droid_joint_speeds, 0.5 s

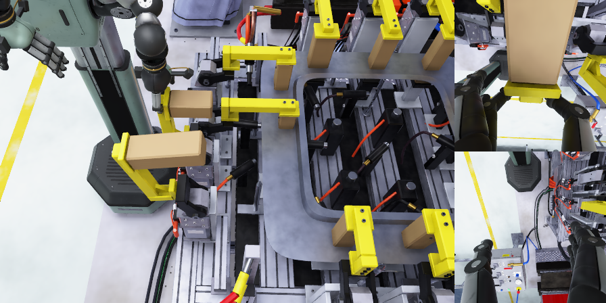R joints 159 -4 -115 86 -64 71 91, 405 69 1453, 0 0 -100, 0 100 0, 126, tips 0 -75 145, 23 74 147, 0 74 147, -23 74 147. L joints 159 -16 130 122 46 49 -10, 405 374 1316, 0 -5 -100, 100 -1 0, 31, tips 0 27 145, 23 -79 145, 0 -22 146, -23 -79 145. Torso joints 890. Camera 1069 582 2180, -50 -2 -86, -3 100 0

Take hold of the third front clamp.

[0.00, 0.00, -0.01, -0.01, 0.00, 0.01, -0.01, 0.00, 0.000, 0.000, 0.000, 0.000, 0.000, 0.000, 0.000, 0.000, 0.000, 0.000, 0.000, 0.000, -0.11, 0.13, -0.22, -0.19, 0.08, 0.07, -0.10, 0.87, 0.000, 0.000, 0.000, 0.000, 0.000, 0.000, 0.000, 0.000, 0.000, 0.000, 0.000, 0.000, 0.000]
